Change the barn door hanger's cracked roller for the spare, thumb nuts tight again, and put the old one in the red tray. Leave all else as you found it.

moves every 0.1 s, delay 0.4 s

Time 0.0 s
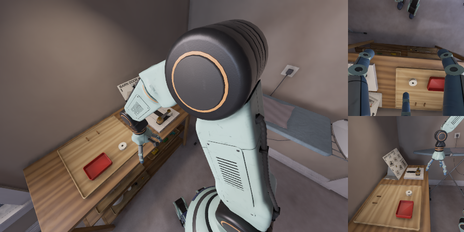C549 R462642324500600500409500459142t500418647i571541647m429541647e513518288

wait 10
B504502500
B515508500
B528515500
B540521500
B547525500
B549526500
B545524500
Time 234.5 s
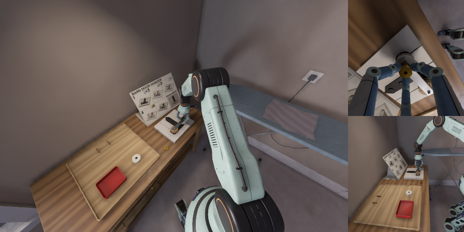C549 R521677397501600500467500406024t500480646i517510646m483510646e532557333

hold
hold
hold
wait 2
R500495500
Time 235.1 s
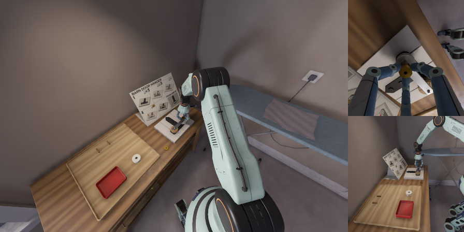C549 R521676397501600500467500406024t500480646i517510646m483510646e532556333

R500489500
R499486499
R498486498
R494488496500502500500
R489491493500505500500
R485495490500508500500
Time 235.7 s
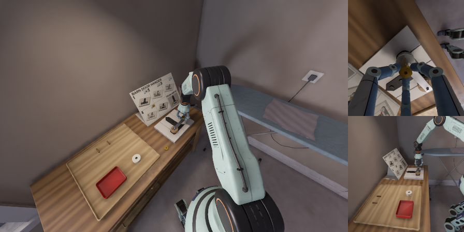C549 R521673397501600500467500406024t500480646i517510646m483510646e533555332

R484498489500510500500t500511495i487492493
R483500489500510500500
R483501488500510500500
R482501487500511500500
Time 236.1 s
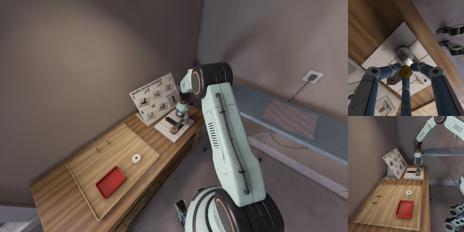C549 R518669395501600500463500407024t500480646i517510646m483510646e531551330

R481501486499512501500
R481501487500512501500
R481502486500512500500
R480503486500512500500
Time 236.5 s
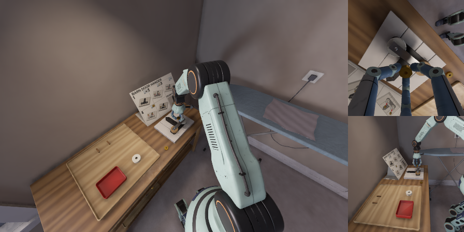C549 R511669390501600500448501414023t500480646i517510646m483510646e528549327

R479502485500513500500
R479502485500513500500
R479501485500513501500
R478502485500513501500
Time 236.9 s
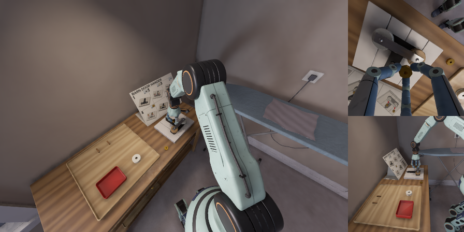C549 R502669384501600500434500425023t500480646i517510646m483510646e524547325

R479502485500513500500
R479502485500512500500
R479502485500512500500
R479502485499513500500
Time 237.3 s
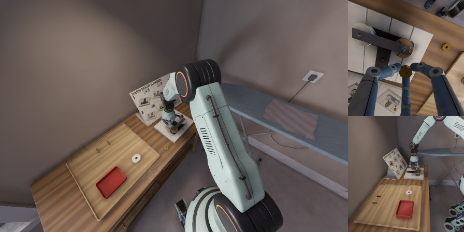C549 R493670377500600500420500440023t500480646i517510646m483510646e519546322

R479503486499513501500
R479503486500512501500
R480503486500512500500
R481505487500512500500
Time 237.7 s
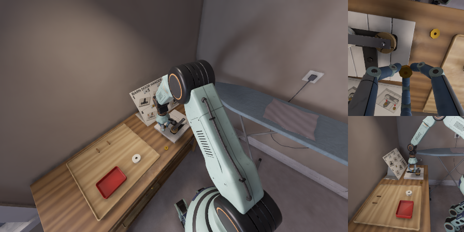C549 R484671371501600500410501456023t500480646i517510646m483510646e514546319

R483508488500512500500m511493495
R486512490500511501500
R488516492500510501500
R492518495500507500500
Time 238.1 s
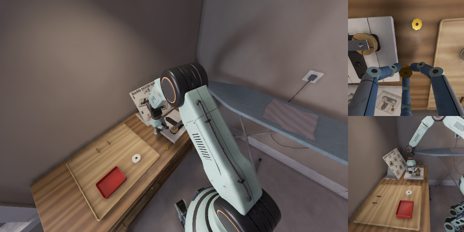C549 R475673365500600500404500473023t500480646i517510646m483510646e509546317

R495518498500504500500
R499519498
R500517499
R500516500
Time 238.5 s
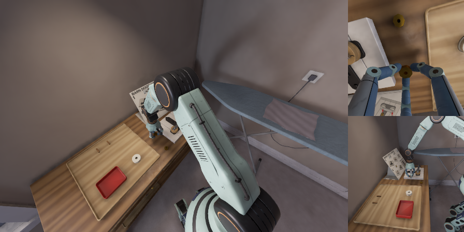C549 R469679360500600500401500489024t500480646i517510646m483510646e505549316

R500515500
R500514500
R500511500
R500507500
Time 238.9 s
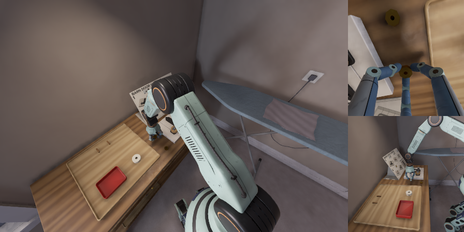C549 R468686360500600500400500491024t500480646i517510646m482510646e502555318

hold
hold
hold
hold
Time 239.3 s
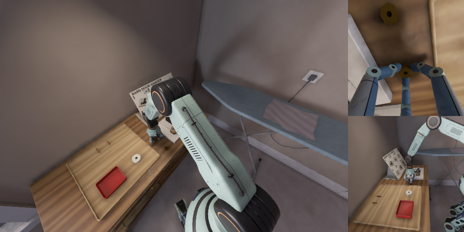C549 R468692360500600500400500491024t500480646i517510646m482510646e501559320

R500501500
R500502500
R500503500
hold
R500502500m513493494
R500502500
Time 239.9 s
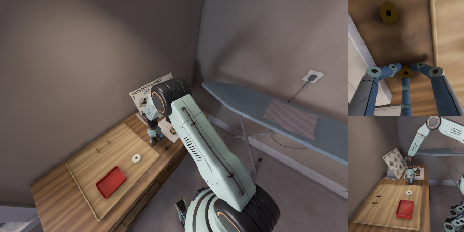C549 R468693360500600500400500491024t500480646i517510646m482510646e501560320

R500503500
R500502500
R500502500
R500502500
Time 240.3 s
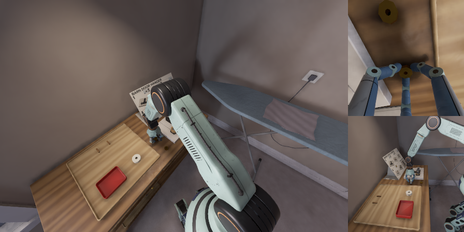C549 R468694360500600500400500491024t500480646i517510646m483510646e501560321

R500502500
R500500500
hold
hold
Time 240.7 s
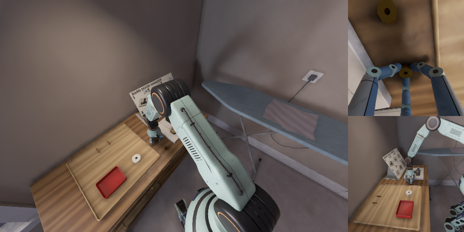C549 R468694360500600500400500491024t500480646i517510646m483510646e500561321

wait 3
Rt500505498i494495497m506496497
Rt500501500i499500500m501500500
Rt500498500i502501500m498501500
Rt500496500i503502500m496502500
Rt500490500i509505500m492505500
Rt500489500i510506500m490506500
Rt500490500m493504500
Rt500494500i506503500m495503500
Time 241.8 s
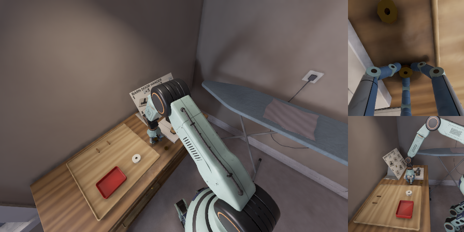C549 R468694360500600500400500491027t500478646i518511647m481511646e500561321

Rt500501500i502501500
hold
Ri499500500
Rt500502499i496498499m504498499
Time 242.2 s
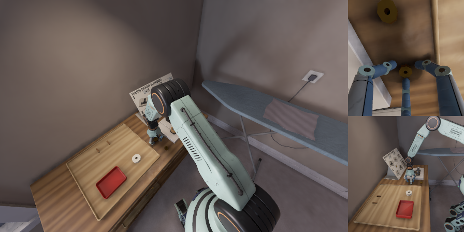C549 R468694360500600500400500491048t500467646i527516646m473516646e500561321

Rt500506498i490494497m510494497
R500497500t500510497i486492495m515491495
R500492500i488493496
R500490500t500495502i507504503m494504503
hold
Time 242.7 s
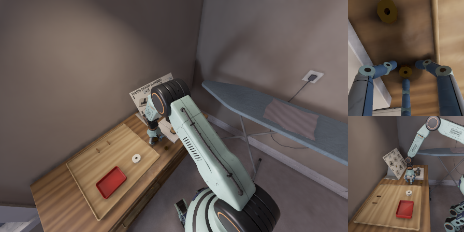C549 R468694360500600500400500491046t500469646i527515646m473516646e500561321

Rm489506504
hold
R500498500i501501500
R500493500
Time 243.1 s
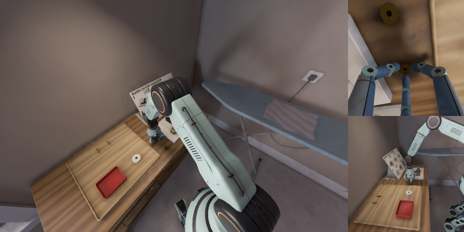C549 R468691360500600500400500491031t500474645i519511644m481511644e501559320

R500488500
R500484500500501500500
R499482500500502500500
R499481500500504500500
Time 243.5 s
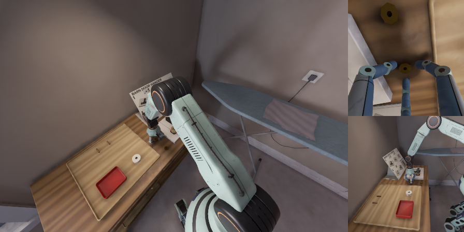C549 R468691360500600500400500491046t500469647i527516647m473515646e501559320

R501480500500507500500
R502478501500509500500
R504478503500509500500
R509479506499509500500
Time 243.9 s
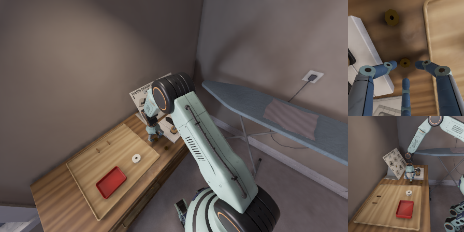C549 R468684360500600500400500493046t500469647i526516647m473515646e503554318

R513482509499509500500
R518487512500510500500
R521492514500510499500
R523497515500510499500
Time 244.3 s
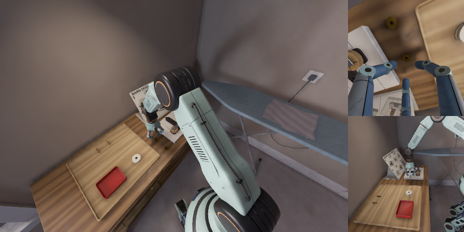C549 R469674361499600500400499506046t500469647i526516647m473515646e505548315

R524499516500511500500
R524500516500511500500
R524500516500510500500
R524500516500510500500
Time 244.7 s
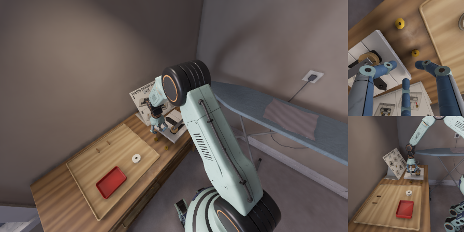C549 R478669366500600500402500521046t500469647i526516647m473515646e510544316

R524500515500511499500
R524500515500511499500
R523500515500510500500
R522500514501509500500
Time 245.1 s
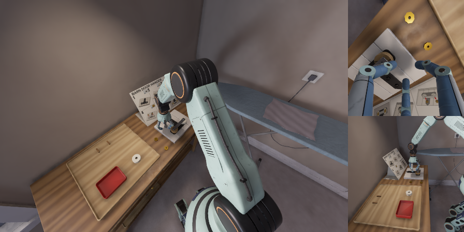C549 R488669373499600500407500536046t500469647i526516647m473515646e516545319

R522500514501509500500
R521500514500510500500
R519501513500509499500
R518503512500507499500
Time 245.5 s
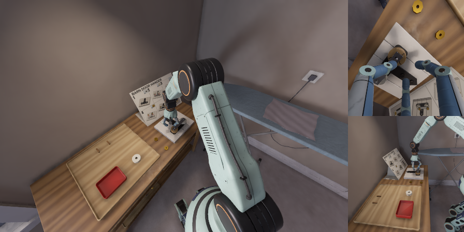C549 R498669380500600499414500550046t500469647i526516647m473515646e521546322

R516506510500506500500
R512510507
R507513505
R503514503
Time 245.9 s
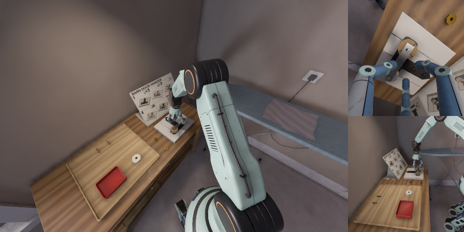C549 R507669385500600500421500561046t500469647i526516647m473515646e525547325

R501512500
R500506500
hold
hold
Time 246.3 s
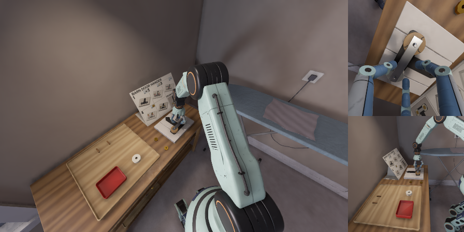C549 R511674388500600500424500565046t500469647i526516647m473515646e528550328

hold
R499502499
R499504499
R499506499
R499506500
R500506500
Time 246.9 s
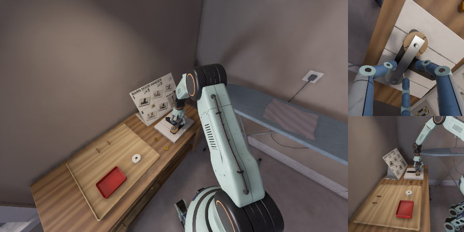C549 R512676389500600500424500565046t500469647i526516647m473515646e527552329

R500505500
R500505500
R500505500
R500504500
